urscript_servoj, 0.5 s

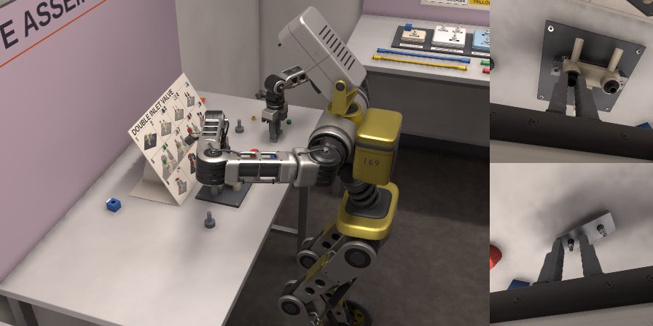R joints 75 71 -84 126 -98 87 -110, 342 -272 30, 0 0 -100, -25 -97 0, 23. L joints 98 32 -99 104 -85 83 -107, 422 97 79, 1 0 -100, 2 -100 0, 12. Torso joints 382. Base. Camera -211 1453 1190, 30 -76 -58, -94 -35 -2
servoj([1.3166, 1.2373, -1.4633, 2.2034, -1.7163, 1.5154, -1.9272]) # right
rq_move(202) # right
servoj([1.7066, 0.5544, -1.7308, 1.8179, -1.4856, 1.4571, -1.8732]) # left
rq_move(228) # left
set_torso([0.382])
set_base([0.000, 0.000, 0.0000])

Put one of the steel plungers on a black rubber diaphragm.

servoj([1.3158, 1.2372, -1.4638, 2.2031, -1.7174, 1.5145, -1.9272]) # right
servoj([1.6979, 0.5533, -1.7357, 1.8171, -1.4949, 1.4496, -1.8722]) # left
rq_move(255) # left
set_base([0.000, 0.000, 0.0001])
